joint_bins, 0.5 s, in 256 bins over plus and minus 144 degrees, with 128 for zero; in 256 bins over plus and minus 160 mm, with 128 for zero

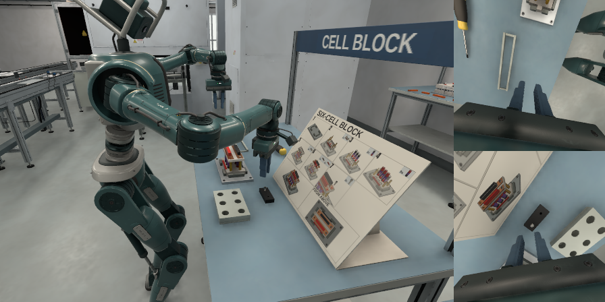R joints 74 55 -79 102 -99 90 -95, 460 -271 83, 0 0 -100, -63 -78 0, 22. L joints 106 47 -96 120 -77 90 -17, 375 160 202, 0 0 -100, -100 0 0, 20. Torso joints 430. Base. Camera 208 -950 484, 16 89 -42, 98 -18 -1

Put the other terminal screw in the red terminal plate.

127 128 127 126 127 126 116 52 128 128 128 128 128 128 128 46 128 128 128 128
